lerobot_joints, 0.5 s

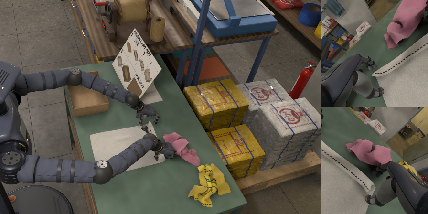R joints 84 21 -101 53 70 -46 41, 753 -158 862, 0 0 -100, 100 7 0, 61, tips 15 9 124, 24 84 125, 6 85 125, -10 40 66, -22 40 59. L joints 84 11 -101 48 68 -47 45, 754 83 861, 0 0 -100, -100 8 0, 60, tips 15 -9 124, 24 -84 126, 6 -84 125, -10 -41 65, -21 -39 59. Torso joints 664. Base. Camera 226 -1037 2270, 33 62 -72, 93 -36 11
{"right_j1.pos": 84.1, "right_j2.pos": 20.8, "right_j3.pos": -100.7, "right_j4.pos": 52.9, "right_j5.pos": 69.6, "right_j6.pos": -45.5, "right_j7.pos": 40.5, "right_grip.pos": 63, "right_thumb_x.pos": 14.8, "right_thumb_y.pos": 9.0, "right_thumb_z.pos": 124.2, "right_index_x.pos": 23.5, "right_index_y.pos": 84.4, "right_index_z.pos": 125.2, "right_middle_x.pos": 6.3, "right_middle_y.pos": 84.6, "right_middle_z.pos": 125.2, "right_ring_x.pos": -9.7, "right_ring_y.pos": 40.2, "right_ring_z.pos": 65.9, "right_little_x.pos": -21.8, "right_little_y.pos": 39.8, "right_little_z.pos": 58.6, "left_j1.pos": 83.8, "left_j2.pos": 11.3, "left_j3.pos": -101.1, "left_j4.pos": 47.7, "left_j5.pos": 67.7, "left_j6.pos": -47.1, "left_j7.pos": 45.0, "left_grip.pos": 62, "left_thumb_x.pos": 15.2, "left_thumb_y.pos": -9.3, "left_thumb_z.pos": 124.2, "left_index_x.pos": 23.7, "left_index_y.pos": -84.1, "left_index_z.pos": 125.6, "left_middle_x.pos": 5.9, "left_middle_y.pos": -84.4, "left_middle_z.pos": 125.2, "left_ring_x.pos": -10.0, "left_ring_y.pos": -41.2, "left_ring_z.pos": 65.3, "left_little_x.pos": -21.0, "left_little_y.pos": -39.0, "left_little_z.pos": 59.0, "t1.pos": 664.3, "forward.pos": 0.0, "left.pos": 0.0, "turn_left.pos": 0.0}

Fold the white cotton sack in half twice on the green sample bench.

{"right_j1.pos": 84.4, "right_j2.pos": 21.4, "right_j3.pos": -100.7, "right_j4.pos": 53.8, "right_j5.pos": 68.8, "right_j6.pos": -45.3, "right_j7.pos": 41.2, "right_grip.pos": 63, "right_thumb_x.pos": 15.2, "right_thumb_y.pos": 8.7, "right_thumb_z.pos": 124.2, "right_index_x.pos": 23.4, "right_index_y.pos": 84.7, "right_index_z.pos": 124.9, "right_middle_x.pos": 6.3, "right_middle_y.pos": 84.7, "right_middle_z.pos": 125.1, "right_ring_x.pos": -9.8, "right_ring_y.pos": 40.5, "right_ring_z.pos": 65.1, "right_little_x.pos": -20.8, "right_little_y.pos": 38.8, "right_little_z.pos": 59.4, "left_j1.pos": 84.1, "left_j2.pos": 11.9, "left_j3.pos": -101.1, "left_j4.pos": 48.6, "left_j5.pos": 67.3, "left_j6.pos": -47.2, "left_j7.pos": 45.4, "left_grip.pos": 63, "left_thumb_x.pos": 15.3, "left_thumb_y.pos": -9.4, "left_thumb_z.pos": 124.3, "left_index_x.pos": 23.7, "left_index_y.pos": -84.1, "left_index_z.pos": 125.5, "left_middle_x.pos": 5.9, "left_middle_y.pos": -84.5, "left_middle_z.pos": 125.1, "left_ring_x.pos": -10.0, "left_ring_y.pos": -40.2, "left_ring_z.pos": 65.8, "left_little_x.pos": -20.7, "left_little_y.pos": -39.1, "left_little_z.pos": 59.1, "t1.pos": 664.3, "forward.pos": 0.0, "left.pos": 0.0, "turn_left.pos": 0.0}
